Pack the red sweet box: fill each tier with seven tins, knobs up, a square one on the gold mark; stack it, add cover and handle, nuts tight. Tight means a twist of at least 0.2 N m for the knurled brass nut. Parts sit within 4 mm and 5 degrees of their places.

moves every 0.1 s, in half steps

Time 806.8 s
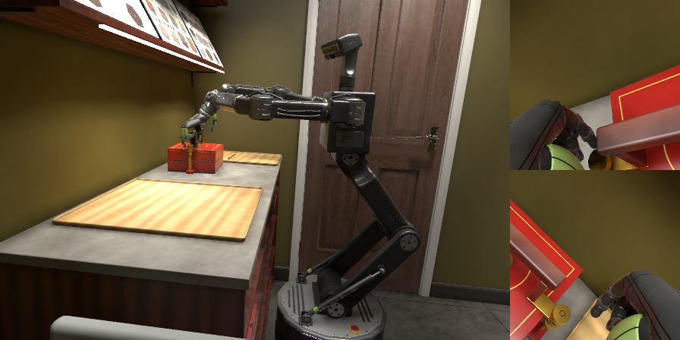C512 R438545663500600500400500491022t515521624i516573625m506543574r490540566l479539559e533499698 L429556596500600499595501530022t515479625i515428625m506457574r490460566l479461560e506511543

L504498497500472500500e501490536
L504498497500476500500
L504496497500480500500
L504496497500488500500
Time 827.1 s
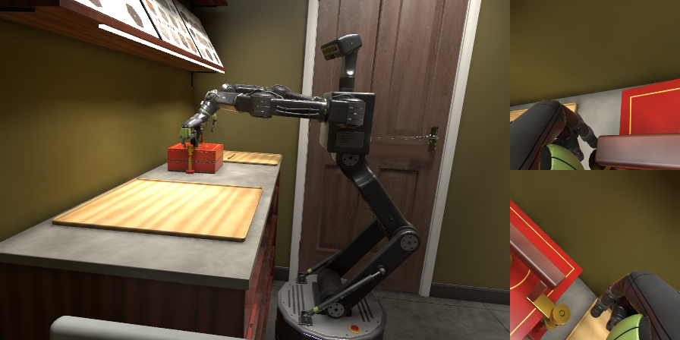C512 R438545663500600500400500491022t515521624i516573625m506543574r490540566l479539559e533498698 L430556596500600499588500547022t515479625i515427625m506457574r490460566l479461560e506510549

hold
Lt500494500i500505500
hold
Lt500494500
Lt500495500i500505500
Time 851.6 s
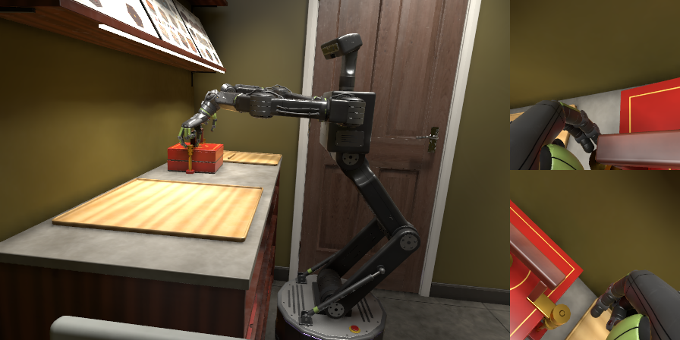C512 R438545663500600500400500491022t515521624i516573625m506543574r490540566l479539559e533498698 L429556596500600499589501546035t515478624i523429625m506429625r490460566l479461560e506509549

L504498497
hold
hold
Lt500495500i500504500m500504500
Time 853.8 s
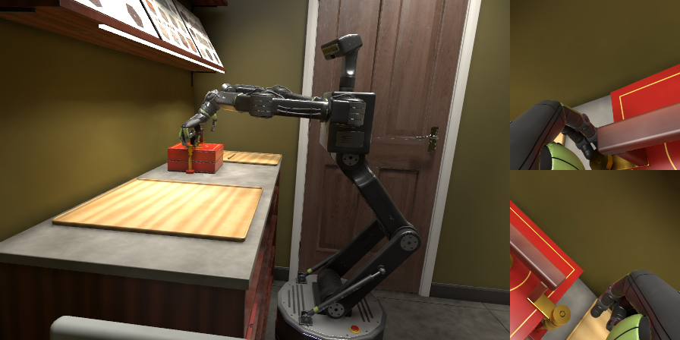C512 R438545663500600500400500491022t515521624i516573625m506543574r490540566l479539559e533499698 L430556596500600498597501524018t515469624i523436625m505437625r490459558l479460553e506509542

L502498500502528500500
L502498500502528500500
L502498500500530500500r500498499l500499499
L504498499500530500500
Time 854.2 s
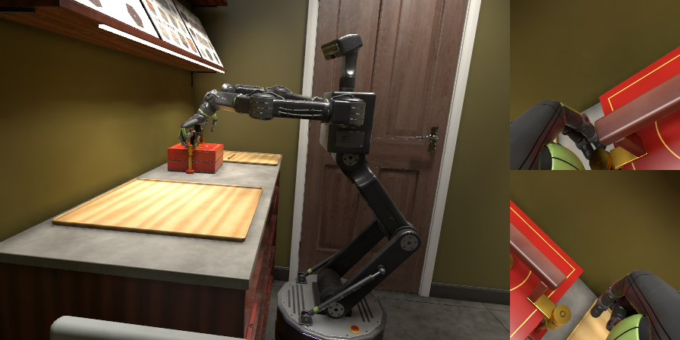C512 R438545663500600500400500491022t515521624i516573625m506543574r490540566l479539559e533499698 L430556596500600499600500503018t515469624i523436625m505437625r490458556l478459551e506510537

L504496499500530500500
L502498500500528500500
L502498500502528500500
L504498501502528500500
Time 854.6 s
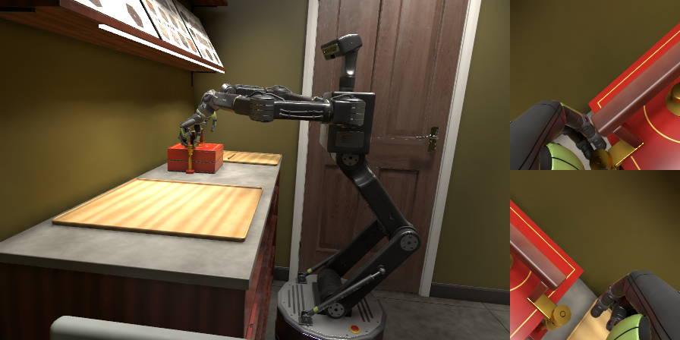C512 R438545663500600500400500491022t515521624i516573625m506543574r490540566l479539559e533499698 L430556596500600499598500482018t515469624i523436625m505437625r490457556l478458551e506512532

L502498502500526500500e501500492
L502496502500524500500
L504496501500522500500
L504498501500520500500
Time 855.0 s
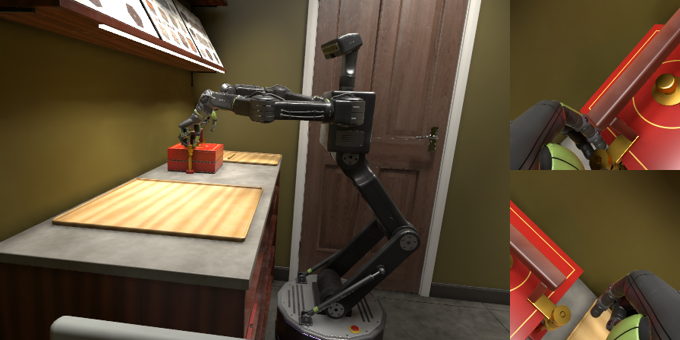C512 R438545663500600500400500491022t515521624i516573625m506543574r490540566l479539559e533498698 L430556596499600499593500464018t515469624i523436625m505437625r490457556l478458551e506512530

L502498502500516500500
L502498502502514500500
hold
L502498502500504500500
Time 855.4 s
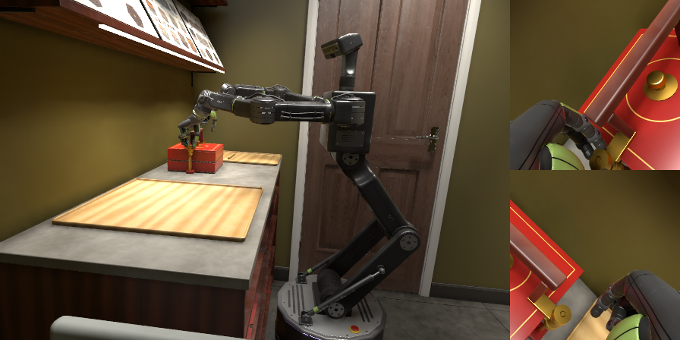C512 R438545663500600500400500491022t515521624i516573625m506543574r490540566l479539559e533498698 L430556596499600500589500455018t515469624i523436625m505438625r490457556l478458551e506513530

hold
hold
hold
L502498500500500500500
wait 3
Lt501480493i499511496m501508497
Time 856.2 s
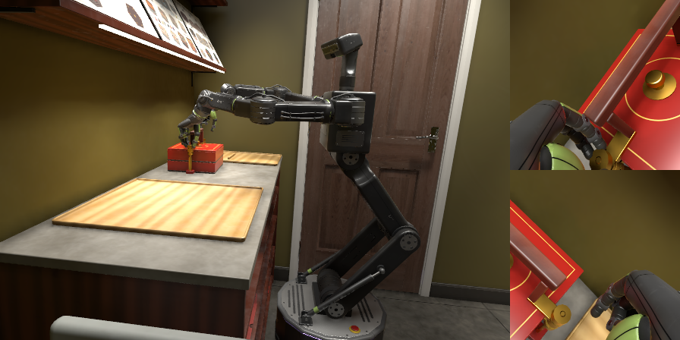C512 R438545663500600500400500491022t515521624i516573625m506543574r490540566l479539559e533498698 L430556596499600499589500454017t515469624i523436625m505438625r490457556l478458551e506513530

Lt500493498i500504499m500503499
Lt500501500i500499500m500499500
Lt500503500i499496500m499497500
L504498499t500504500i499494500m500495500
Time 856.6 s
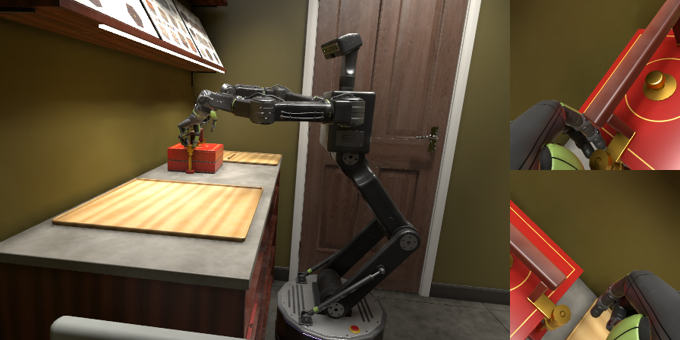C512 R438545663500600500400500491022t515521624i516573625m506543574r490540566l479539559e533498698 L430556596499600499589500454023t514473624i523434625m505435625r490457556l478458551e506513530

Lt501507500i500493500m500492500r500502504l500502504
Li501496500m501494500r500501504l500501503
Lt500503500r500502507l501502506
L502498498500498500500l500501503
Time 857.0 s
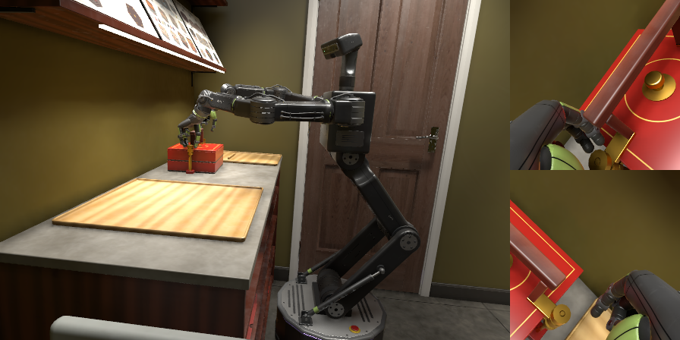C512 R438545663500600500400500491022t515521624i516573625m506543574r490540566l479539559e533498698 L430556596499600499589500454035t515478624i524429625m506429625r490459562l478460555e506513530

L504498497500488500500r500500504l500500503
L504496499500478500500r500500502l500500502
L504496499500472502500r500500503l501501503
L504498499500470502500r500501502
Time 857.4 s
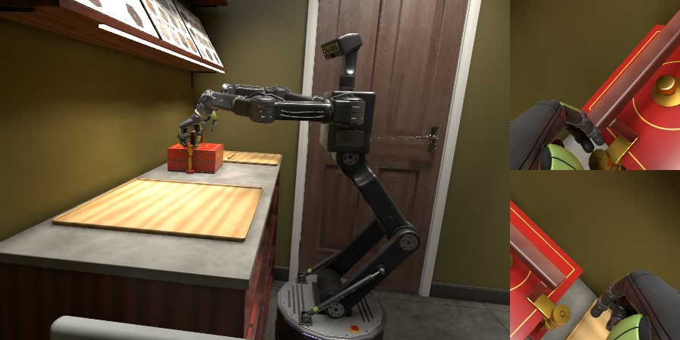C512 R438545663500600500400500491022t515521624i516573625m506543574r490540566l479539559e533498698 L430556596499600499595501469035t515478624i524429625m506429625r490459565l479461559e506512530

L502498500500468500500
L502496500500466500500
L502496500500464500500
L504498499500464500500
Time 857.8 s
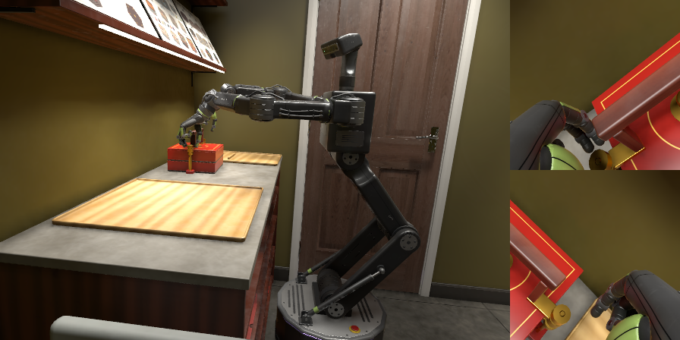C512 R438545663500600500400500491022t515521624i516573625m506543574r490540566l479539559e533498698 L430556596499600499600501495035t515478624i524429625m506429625r490460566l479461559e506511534

L504498499500464500500
L502498498500464500500
L502498498500466500500e499488537
L504498497500466500500e499490537
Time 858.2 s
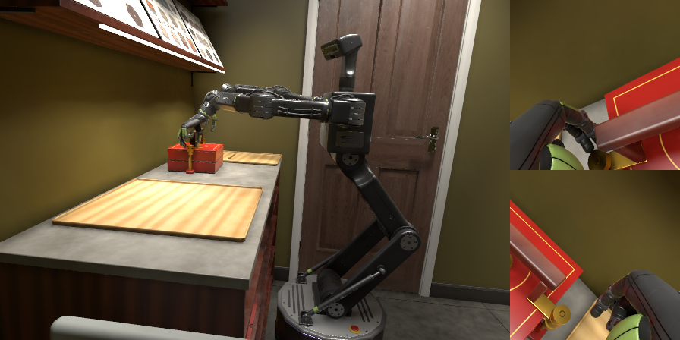C512 R438545663500600500400500491022t515521624i516573625m506543574r490540566l479539559e533499698 L430556596500600499598500518035t515478624i524429625m506429625r490460566l479461559e506510540

L504496497498466500500
L504496499500470500500
L504502497500472500500
L502498498500474500500
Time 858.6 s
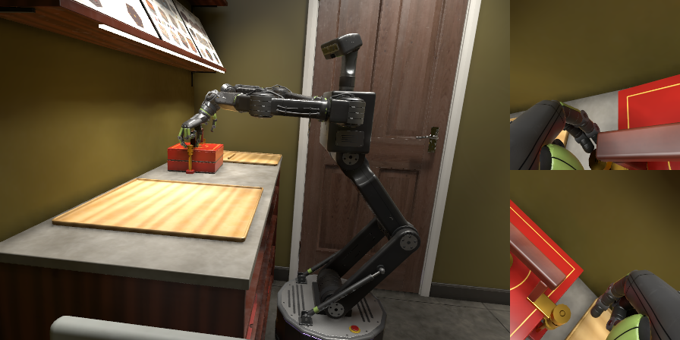C512 R438545663500600500400500491022t515521624i516573625m506543574r490540566l479539559e533498698 L430556596500600499591501541035t515478624i524429625m506429625r490460566l479461559e506509547

L504496497500484500500
L504496497
hold
hold
Lt500495500i500505500m500504500
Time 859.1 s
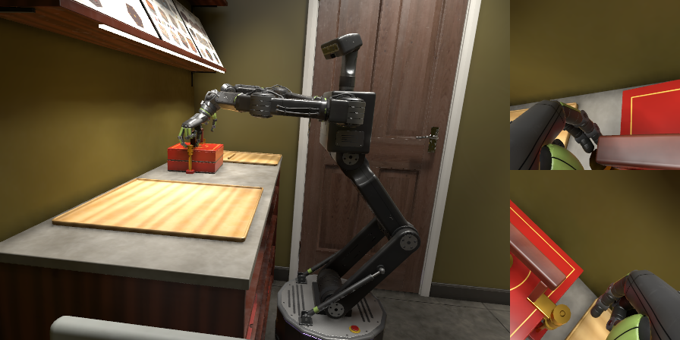C512 R438545663500600500400500491022t515521624i516573625m506543574r490540566l479539559e533498698 L430555596500600499588500547034t515478624i524429625m506429625r490460566l479461559e506509549

hold
Li500505500m500504500
Lt500496500i500505500m500504500
Lt500496500i500505500m500504500
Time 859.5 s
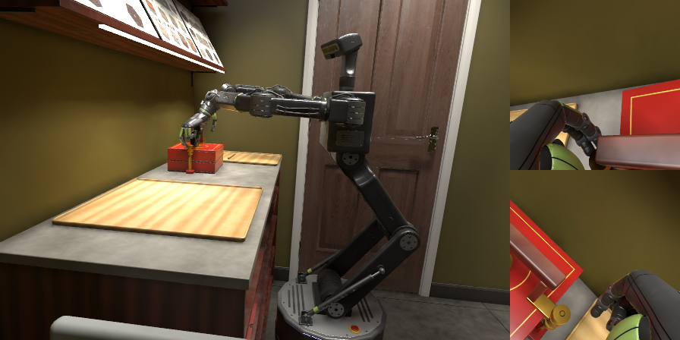C512 R438545663500600500400500491022t515521624i516573625m506543574r490540566l479539559e533498698 L430555596500600499588501547023t515472624i524435626m506434625r490460566l479461559e506509550

Lt500496500i500501500m500505500
Lt500496500i500499500m500499500
Lt501491497i499506498m500504498r500500499l500499499
Lt502482494i498512497m500509496r500500497l500500498
Lt502482494m500511496l501500497
Lt501482494i498512496r500500497l501500497
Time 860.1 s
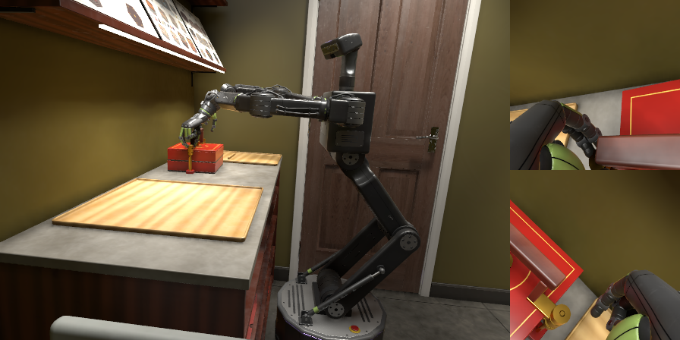C512 R438545663500600500400500491022t515521624i516573625m506543574r490540566l479539559e533498698 L429556596500600499588501547018t516469624i524437626m506435625r490460563l479461557e506509550

L504498497r500500497
Lt501481493m500510496l500500498
Lt501480493r500500497l500500498
L504498497500502500500i498512497l500500498
L504498497500506500500t501479493i498512496m499511496r500500497l500499498
L504498497500512500500l500499498
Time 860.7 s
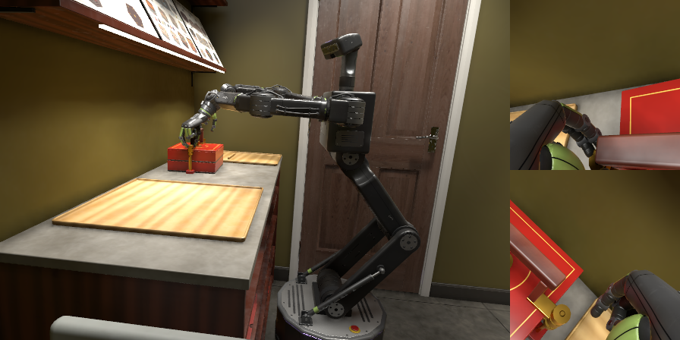C512 R438545663500600500400500491022t515521624i516573625m506543574r490540566l479539559e533498698 L429556596500600499589501545018t516469624i524437625m506436625r491460559l479461553e506509549

L504498497500516500500t501478492i498513496r499499498
L504498497500518500500t502475490i498514495m500512495l500499499
L504498497500520500500t502474490m500513495l500499499
L504498497500524500500r500499499
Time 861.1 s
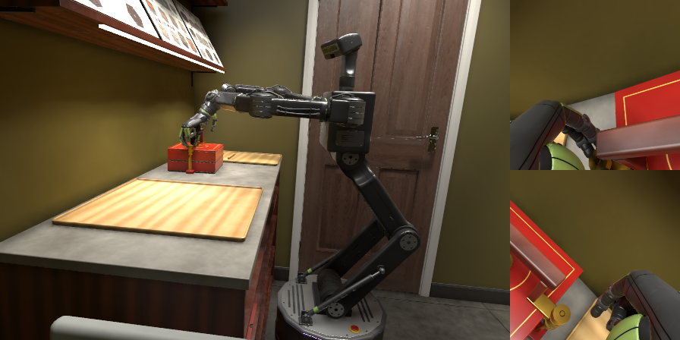C512 R438545663500600500400500491022t515521624i516573625m506543574r490540566l479539559e533498698 L430556596500600499594501533017t515469624i524437625m506436625r490459557l479459552e506509545

L504498497500526500500l500499499
L504498497502526500500
L502498498502528500500r500498499
L502498498500528500500e502500479
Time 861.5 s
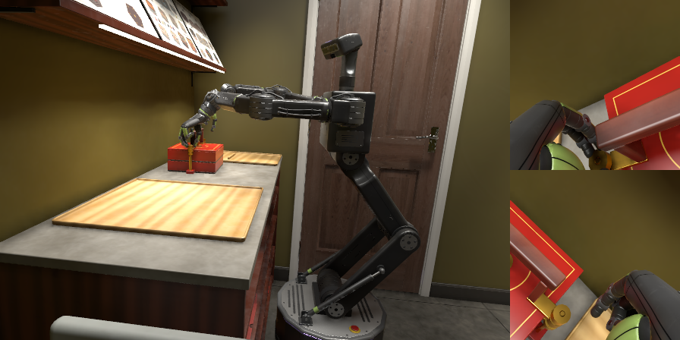C512 R438545663500600500400500491022t515521624i516573625m506543574r490540566l479539559e533498698 L430556596500600499599500514017t515469624i524438625m506436625r490458556l478458551e506510539

L502498498500528500500e501500482
Re495496495 L502498498500530500500e501502482
L502498498502530500500
L502498498500530500500
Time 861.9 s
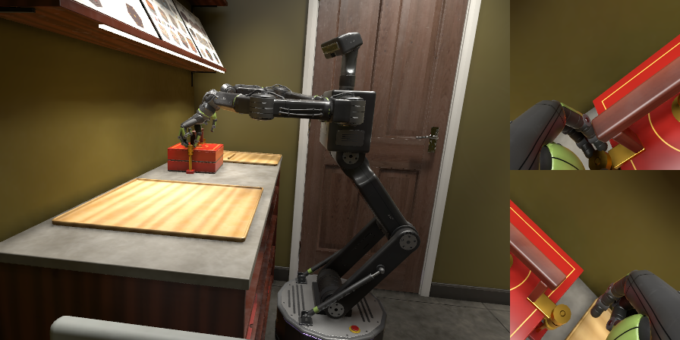C512 R438545663500600500400500491022t515521624i516573625m506543574r490540566l479539559e533498698 L430556596500600499600500492017t515469624i524438625m506436625r490457556l478458551e506510534

L502498500500528500500
L502498500502526502500
L502498498502526502500
L502498498500524500500
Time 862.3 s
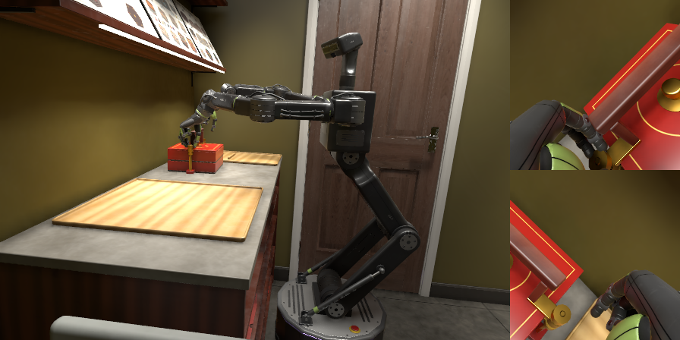C512 R438545663500600500400500491022t515521624i516573625m506543574r490540566l479539559e533498698 L430556596499600499596501472017t515469624i524438625m506436625r490457556l478458551e506512531

L502498498500522500500
L502498498500520500500
L502498500500518500500
L502498500500514500500
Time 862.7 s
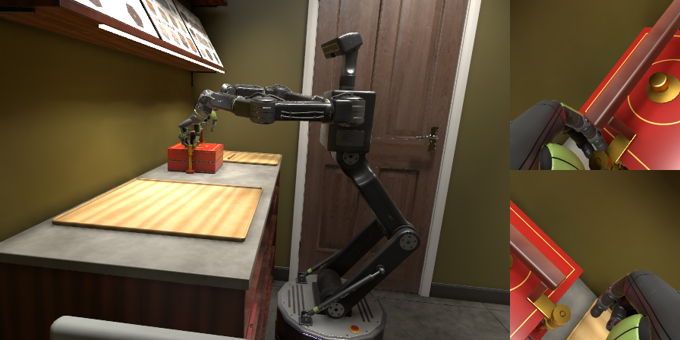C512 R438545663500600500400500491022t515521624i516573625m506543574r490540566l479539559e533498698 L430556596499600499591500458017t516469624i524438625m506437625r490457556l478458551e506513530

hold
Lt500474490i498512496
hold
hold
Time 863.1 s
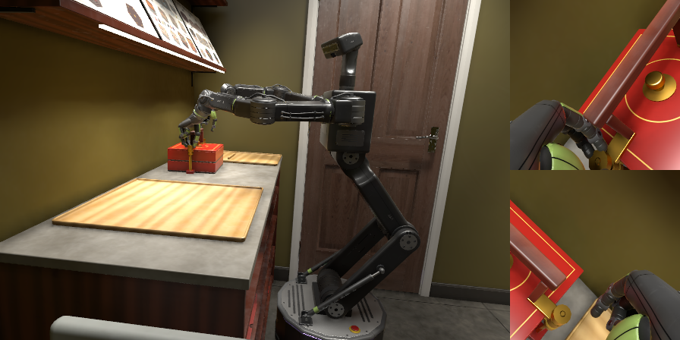C512 R438545663500600500400500491022t515521624i516573625m506543574r490540566l479539559e533498698 L430556596499600499589500455017t515469624i524438625m506437625r490457556l478458551e506513530

Lt500486496i499506498m500506498
Lt501500500i499500500m500501500
Lt500502500i500498500m500498500
Lt500504500i500496500m500496500
Lt500507500i500492500m500492500r500501502l500501501
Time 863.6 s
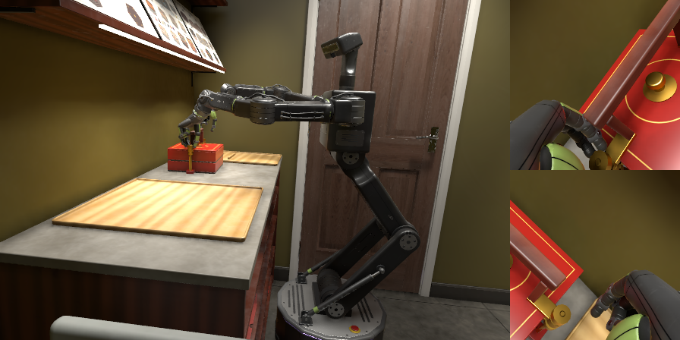C512 R438545663500600500400500491022t515521624i516573625m506543574r490540566l479539559e533498698 L430556596499600499589500455022t515472624i524437625m506435625r490457556l478458551e506513530

Lt500507500r500503503l501503503
Lt500504500m500496500r500502506l500501504
Lt500501500r500501504l500501503
L502498498500496500500t500499500m501500500l500499504
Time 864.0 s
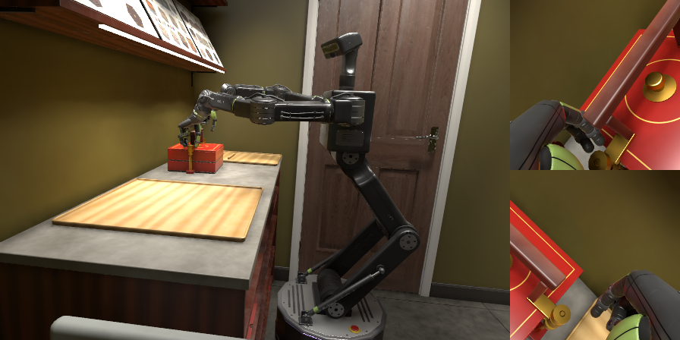C512 R438545663500600500400500491022t515521624i516573625m506543574r490540566l479539559e533498698 L430556597499600499589500455035t515479624i524429625m506428625r490459561l478460555e506513530

L502498498500484500500r500500502l501501504
L502496498500474500500l501501504
L504496499500472500500r500500502
L504498499500470500500r500500502
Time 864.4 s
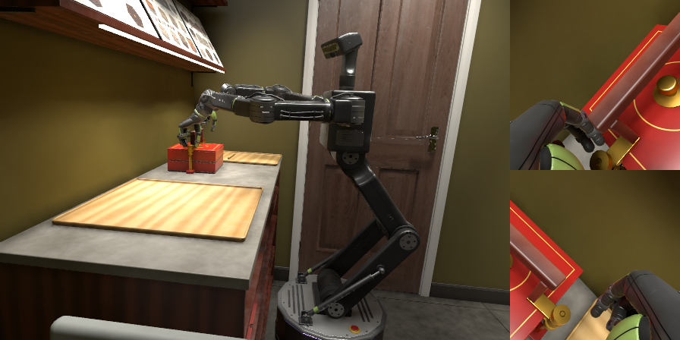C512 R438545663500600500400500491022t515521624i516573625m506543574r490540566l479539559e533498698 L430556596499600499595500469034t515478624i524429625m507428625r490460563l479461559e506512531

L504498499500466500500r500500502e497490517
L502498500500464502500r500500502e498490521
L502496498500464502500e498492523
Re495510495 L504498497500464500500e497494529
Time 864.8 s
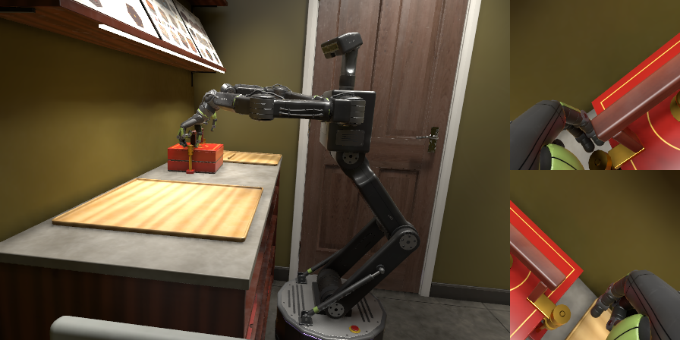C512 R438545663500600500400500491022t515521624i516573625m506543574r490540566l479539559e533497698 L430556596499600499600501495034t515478624i524429625m507428625r490460566l479461559e506511535

L502498498500464500500
L504500499500466500500
L504494499500466500500
L504498497500466498500
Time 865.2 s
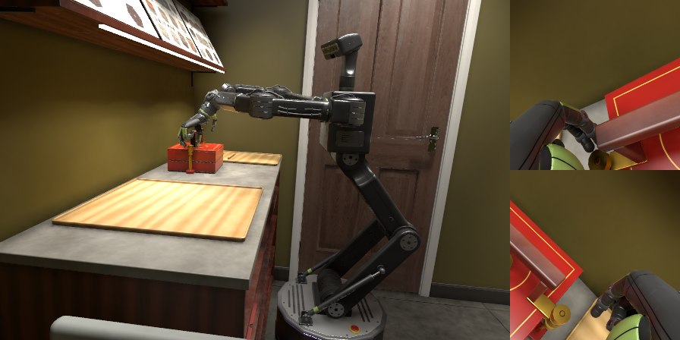C512 R438545663500600500400500491022t515521624i516573625m506543574r490540566l479539559e533498698 L430556596499600499598501521034t515478624i524429625m507428625r490460566l479461559e506510541

L502498498500468500500
L502498498498470500500
L504498497498472500500
L504498497500480500500
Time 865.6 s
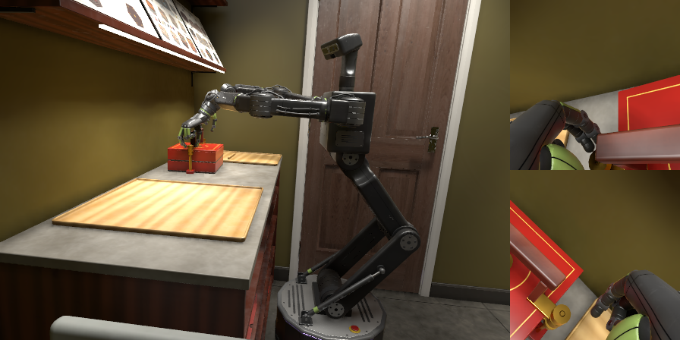C512 R438545663500600500400500491022t515521624i516573625m506543574r490540566l479539559e533499698 L430556596500600499590501543034t515478624i524429625m507428625r490460566l479461559e506509548

L504498497500490500500
hold
hold
Lt500495500i500505500m500505500
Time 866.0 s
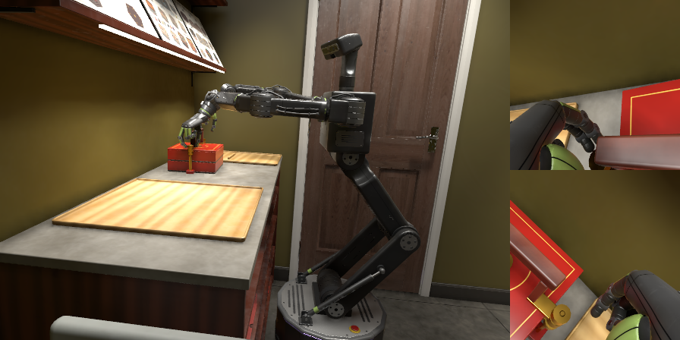C512 R438545663500600500400500491022t515521624i516573625m506543574r490540566l479539559e533499698 L430556596500600499588501547034t515478624i524429625m507428625r490460566l479461559e506509550

hold
Lt500495500m500505500
Lt500496500i500505500m500505500
Lt500496500i500505500m500505500
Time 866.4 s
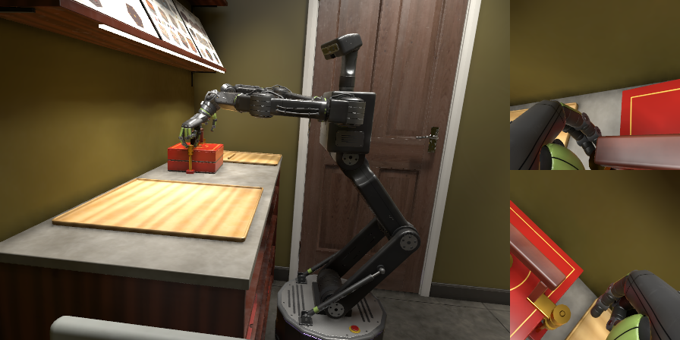C512 R438545663500600500400500491022t515521624i516573625m506543574r490540566l479539559e533499698 L430556596500600499588501547023t516472624i524434625m507433626r490460566l479461559e506509550

Lt499496500i500505500m499500500
Lt499500500i500501500m500502499
Lt500490497i499505498m499506497r500500499l500500499
Lt502480493i498510496m500512495r500500497l500500498
Ll501500497
Lr500500497
Lm499511496r500500497l501499497
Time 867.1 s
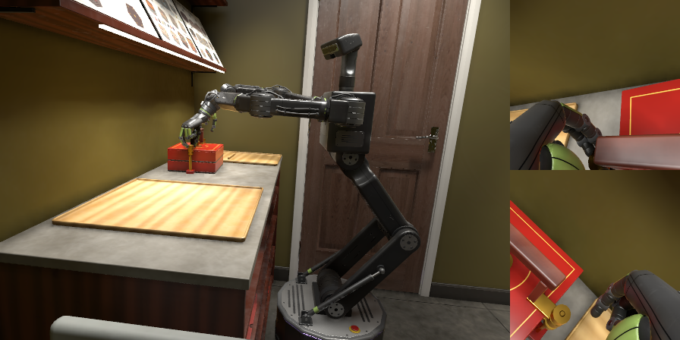C512 R438545663500600500400500491022t515521624i516573625m506543574r490540566l479539559e533499698 L429556596500600499588501547018t515469624i524437625m507435625r490460562l480461556e506509550

hold
Lr500500497l500500498
L504496497500502500500r500500497l500500498
L504496497500506500500
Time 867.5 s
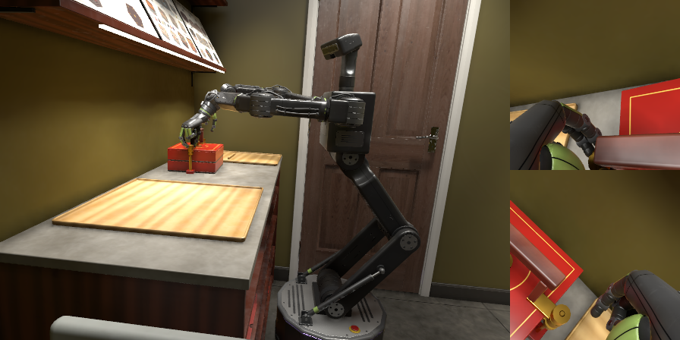C512 R438545663500600500400500491022t515521624i516573625m506543574r490540566l479539559e533498698 L429556596500600498589501546018t515469624i524437625m506435625r490460559l479461554e506509550

L504496497500512500500
L504498497502516500500r499499498l500499498
L504498497502518500500
L504496497500520500500
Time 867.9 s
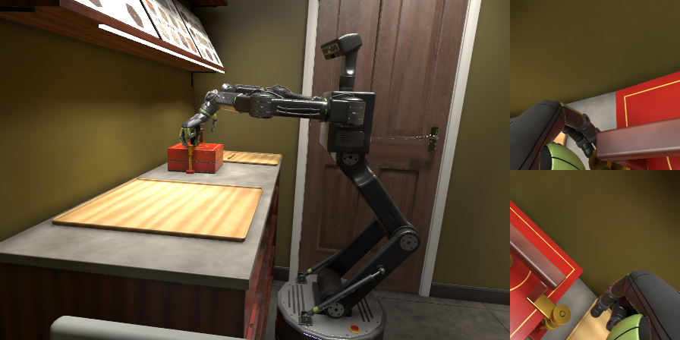C512 R438545663500600500400500491022t515521624i516573625m506543574r490540566l479539559e533498698 L430556596500600499594500535017t517469624i524437625m506436625r490459557l479459551e506510546

L502496500500522500500e498496480
Re495502495 L502496500500526500500t498483494i499510497r500498499l500499499
Re495508495 L502498498500528502500t498481493i498511497e500500476
L504498497502528502500t498479492m500510496
